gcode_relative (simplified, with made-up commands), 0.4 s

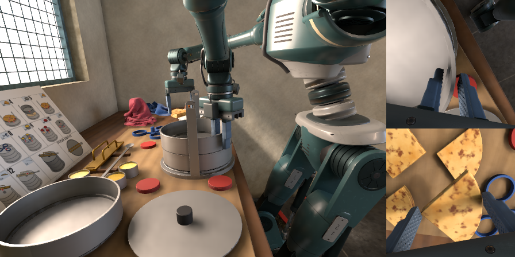R 436 -231 127, 1 0 -100, 92 39 1, 87. L 297 116 100, 0 0 -100, -70 71 0, 22. Base. Camera 333 678 306, 6 -96 -28, -100 -5 -6

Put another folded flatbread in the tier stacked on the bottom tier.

T1 G91 G1 X2.5 Y29.9 Z11.2 A0.0 B-0.4 C3.9 S77.0
T2 G91 G1 X0.0 Y10.4 Z43.1
